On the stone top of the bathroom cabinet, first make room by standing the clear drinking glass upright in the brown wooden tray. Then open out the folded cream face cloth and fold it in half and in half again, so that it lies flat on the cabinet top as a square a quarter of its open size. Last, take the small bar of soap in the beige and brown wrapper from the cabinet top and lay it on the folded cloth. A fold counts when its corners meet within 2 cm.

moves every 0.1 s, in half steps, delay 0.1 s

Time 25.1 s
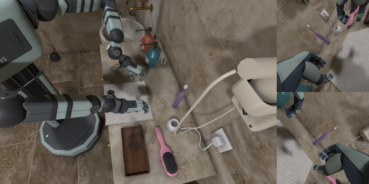C558 R507660328535594507592465519031t512517605i518561605m504561606r490562603e418583284 L500663372516599495405517527035t512484604i517437605m503437605r489436602e459593450

R448506491502500501500t500495500i500505500m500505500r500505500 L440508493495514493500t500507500i500494500m500494500r500494500
R458508494 L453510495495510493500i500494500m500494500r500493500
R458510494503498499500 L455510494495510493500m500496500
R456512493504498497500t500499500 L452510493495510493500t501501500i500499500m500499500r500499500e486550497
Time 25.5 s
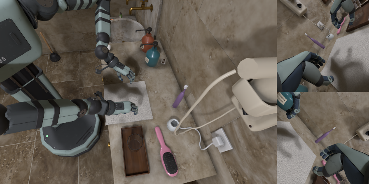C558 R496662326534594508592465519040t512513605i518566605m504566606r490566602e415581278 L488665371521597490409523535047t512491604i517431605m503431605r489430602e455596453

R451514490505498496500t500498500i500502500m500502500r500502500 L446514494493512492500t501504500i500496500m500496500r500497500
R448518491505498496500r500502500 L442518499492512489500
R446520492505498496500i500501500r500501500 L437518499491512486500t500501500i500499500m500499500r501500500
R433528490506498494500t500497500i500502500m500502500r500503500 L424526498490514485500t500503500i500498500m500498500r501498500
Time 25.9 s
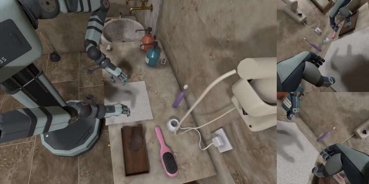C558 R486665325537592511590461519044t512511605i518567605m504568606r490568602e412583272 L477668370526595483414531541054t513494604i517427605m503427605r489427602e451608451

R425534488506498492500t500498500r500502500e479536471 L413532497488516485500t500501500i500499500m500499500e452564497
R429538489506498492500t500498500i500502500m500502500r500502500 L417536494490514485500t500505500i500495500m500495500r500495500e440560502
R444536491504500493500r500501500 L432536496492508489500e442550503
R459534492503500495500i500501500 L451536494493504492500t500503500e450540501
